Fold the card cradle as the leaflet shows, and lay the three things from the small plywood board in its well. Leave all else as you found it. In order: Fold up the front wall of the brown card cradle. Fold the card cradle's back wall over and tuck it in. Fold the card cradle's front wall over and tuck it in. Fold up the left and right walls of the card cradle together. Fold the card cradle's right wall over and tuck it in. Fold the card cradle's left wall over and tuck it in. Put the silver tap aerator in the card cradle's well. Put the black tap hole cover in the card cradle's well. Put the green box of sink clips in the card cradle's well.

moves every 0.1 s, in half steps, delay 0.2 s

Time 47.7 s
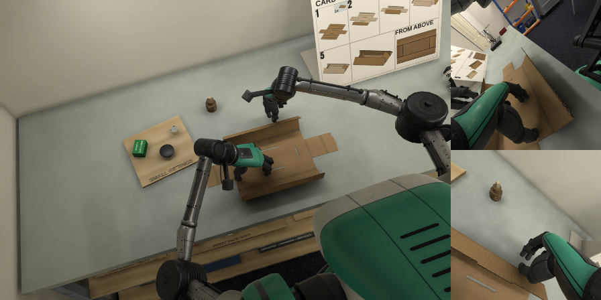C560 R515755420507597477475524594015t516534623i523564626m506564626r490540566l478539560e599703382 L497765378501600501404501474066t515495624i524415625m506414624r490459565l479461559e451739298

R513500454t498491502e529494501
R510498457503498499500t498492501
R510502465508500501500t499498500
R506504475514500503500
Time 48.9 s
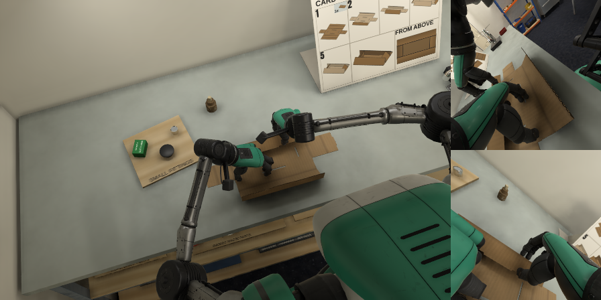C560 R519759407499600503474497596023t515527625i524564625m506565625r490540566l478539560e611706381 L497765378501600501404501473066t515495624i524415625m506414624r490459565l479461559e451739298

R503530491527502507500t501506499r500500497e507512498
R504530487525500506500m500497499l500500498
R504530489516500503500r500501498l500501498
R502530494m500497500
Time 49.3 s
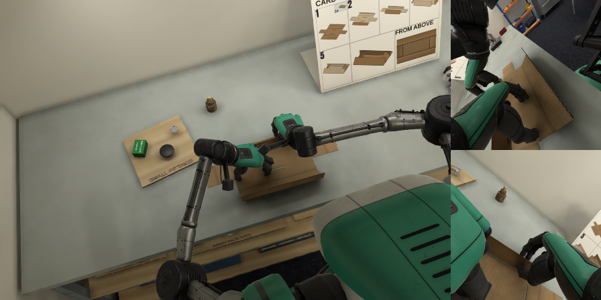C560 R519763406495598519475480595019t515530624i524563625m506564624r490540562l479540556e612708381 L497765378501600501404501473066t515495624i524415625m506414624r490459565l479461559e451739298

R499530504492500497500t500504499
R496530511485500495500t501504499
R495532521473500491500t501504499m500494499
R492532529464498488500
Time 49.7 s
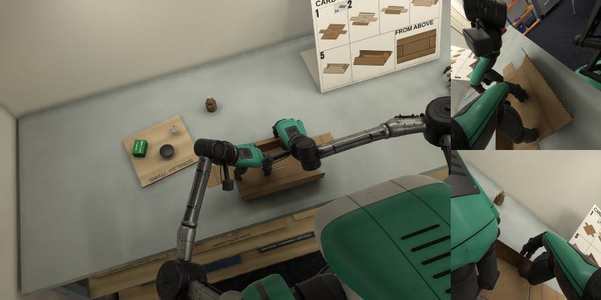C560 R519764406493597523475476594020t515531624i524565625m506567625r490541561l479541555e612708381 L497765378501600501404501473066t514495624i524415625m506414624r490459565l479461559e451739298

R491530533460498487500 L496540501
R492526529464500488500
R495524521475500492500
Rt501514498r499500501l500499501
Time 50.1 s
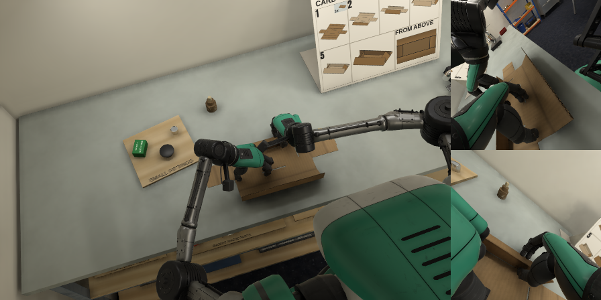C560 R518765409500600500474500597026t514522625i524562625m506564624r490541561l479541555e609707381 L497765378501600502404501473066t514495624i523415625m506414625r490459565l479461559e451739298

hold
hold
R500512500502500501500t501514497i500501500m500500501e504496499
R502500494508500503500t501510498i500504501m500504502r500500502l501500502 L496536501t501499501i500498501m500499501
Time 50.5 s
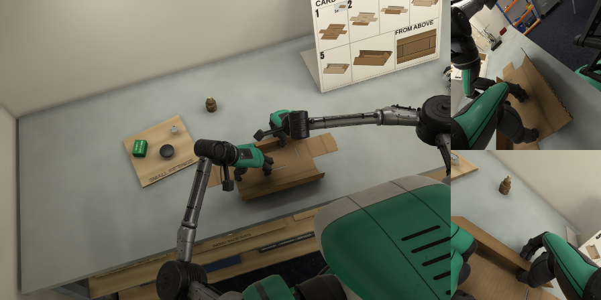C560 R518765410501600496474504596027t514520625i524561624m506562623r490541561l478540556e609707381 L497765378501600502404501473066t514495624i523414625m506414625r490459565l479461559e451739298

R503488491512500502500t501503499i500508501m500507502l501499502 L497520501495502503500t501500501i500497501m500498501r500500501l500500501
R503474491512502502500t501499500i500508501m500506501r500501503l501499503 L497504501495502503500m500497501
R503452492504500501500t500497500i500506500m500505500r500500502l500500502 L497490501495502503500i500497500
R503436486494500498500i500502500r500500502 L498480506i500497500m500497501
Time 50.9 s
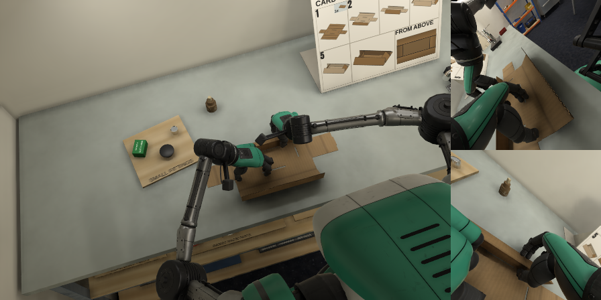C560 R518764408500600502474498596028t515525624i524568625m506568625r490541563l479539558e611706381 L497765378500600500403500474066t515494625i524414625m506414625r490460565l479461559e451738298

R507434460e506468502 L493478527m500499500
R513446430498500499500e508472501 L487486552
R519460411504500501500e511480499 L485498564i500501500
R521468406504500499500e502486501 L489508559i500501500
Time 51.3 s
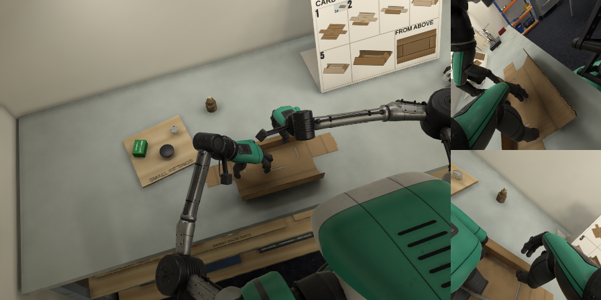C560 R519752403500600501474499597034t515522624i524571626m507572625r490541566l479539559e612700381 L495762382500600498403499475069t515495625i524411626m506411626r490459566l479461560e453735304

R524480398504500499500e497492501 L492520535
R527490395504500499500e493498502 L498526512
R529498394506500500500e487502502 L500526500
R528504398506500500500e476502502 L501526498
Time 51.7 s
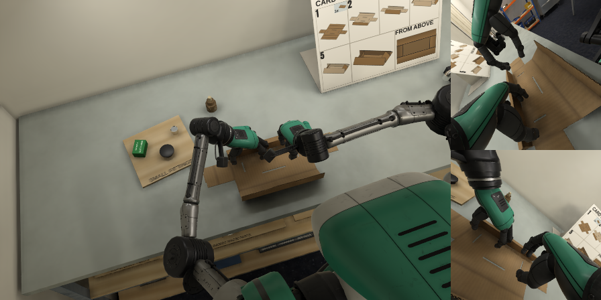C560 R524745381499600505474494596034t515522624i524571626m507572625r490541566l479539559e613698382 L493764392499600498403499475069t515495625i524411626m506411625r490459566l479461560e457733310

R525512407509500503500e465486503 L499530497
R520524420514500503500e451470502 L499536497
R516546440516500503500e441466499 Lt500498500i500501500m500501501
R509556461514500503500e440472497 L496536499t500493500i500503500m500503500r500500498l500500498
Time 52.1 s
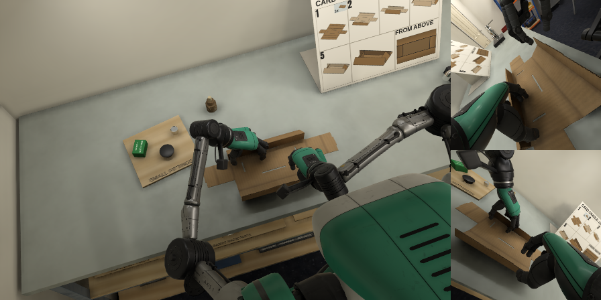C560 R529747362496599513474486596034t515522624i524571626m507572625r490541566l479539559e606696382 L494765392501600500403501475068t515496625i524412625m506413625r490459566l479461560e457734309

R504544480508500501500e460486499 Lt501491500i500504500r500500497l501500497
Re480496497 Lt500492500i500503500
Lt500494500i500502501m500501501r500500497l501499497
Lt500495500i500501501r500500497
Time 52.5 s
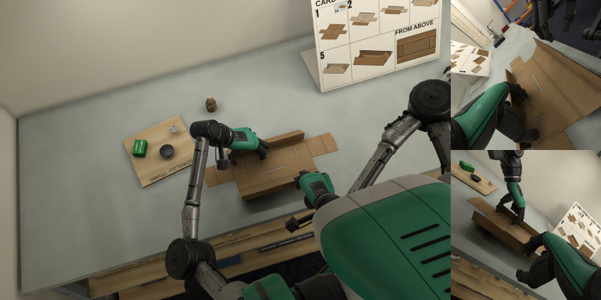C560 R531755356495598520475479594034t515522624i524571626m507572625r490541566l479539559e597692381 L494765392500600500403500475069t515496624i524412625m506413624r490460563l479461557e457734309

Lt500496500m500500501r500499498
Lt500497500r500499500
Li500501500m500500501r500500501l500500501
R499500504 Li499500500r500500502l500500502
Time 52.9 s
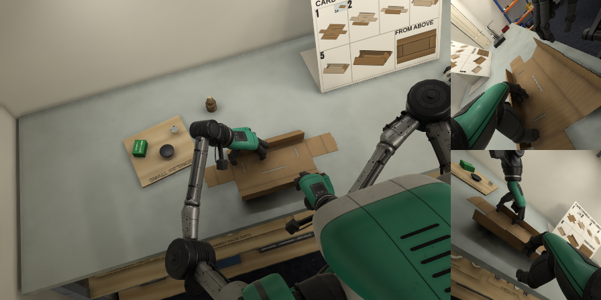C560 R531755356495598520474479594034t515522624i524571626m507572625r490541566l479539559e597692381 L494765392501600500403501475069t515496624i524412625m506413624r490459562l479460556e457734309

Lt500498500
Lm500499501r500500502
Ll500500501
Li500500501
hold
R499512502504500501500t500506500i500494500m500495500e488496498 Lr500500501l501501501
R499534496511500504500e461494496
R499546496517500506500i500494500m500495500e446496492
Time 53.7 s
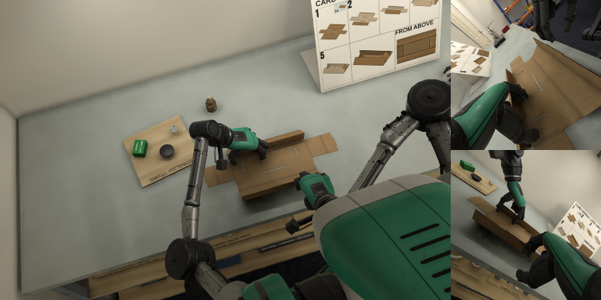C560 R531755356495598521475479594032t515523624i524570626m507571625r490541566l479539559e597692381 L494765392501600500403501475069t515496624i524412626m506413625r490459564l479460558e457734309

R496544507517500506500t500501500i500498500m500499500e453508490
R492526525513500504500t501508498i499495499m500497499r500500499l500500499e479502495
R490510537t500502500i500499500m500498500r500499500l501500500
R488488549496500499500t500504499i500497499m500498499
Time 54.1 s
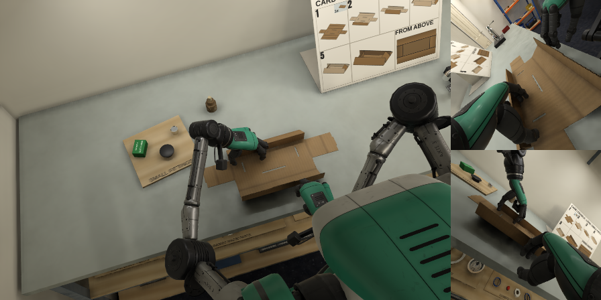C560 R530763357491594532475467591021t515529624i524564625m506566625r490541565l479539559e589692380 L494765392502600500403501475069t515496624i524412626m506412625r490459565l479461559e457734309

R483468562487500496500t500509498i500496499m500495499r500500498l500500498
R482462568483500494500t500498500i500502500m500503501r500500501l500500501e567460501
R483472564487500496500t500496501m500506503r500500501l500500501
R483484558490500499500m500508504
